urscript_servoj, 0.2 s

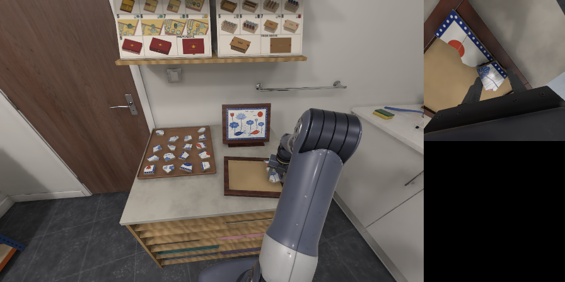R joints 28 42 84 0 55 3, 481 -222 860, 0 1 -100, -52 -86 0, 56. Torso joints 455. Base. Camera 26 144 1492, 77 -7 -63, -10 -100 0
servoj([0.4870, 0.7252, 1.4608, 0.0042, 0.9596, 0.0532])
rq_move(126)
set_torso([0.455])
set_base([0.000, 0.000, 0.0000])

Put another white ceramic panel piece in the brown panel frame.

servoj([0.4858, 0.7359, 1.4582, 0.0045, 0.9504, 0.0542])
rq_move(149)
